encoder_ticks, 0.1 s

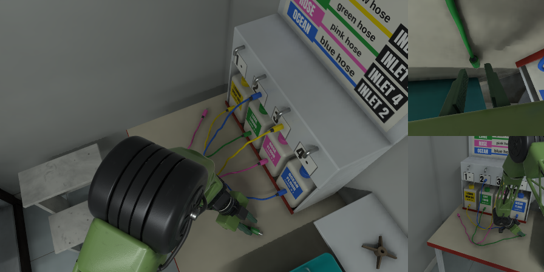R joints 4 54 111 106 -46 -22, 797 -216 32, -5 -69 -73, 100 -8 0, 32. Torso joints 705. Base. Camera 558 -154 1015, 44 19 -88, 39 -92 -1
2091,2658,3308,3259,1526,1796,32,705,0,0,2048

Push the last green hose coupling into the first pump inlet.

2103,2672,3306,3235,1533,1812,32,705,0,0,2048
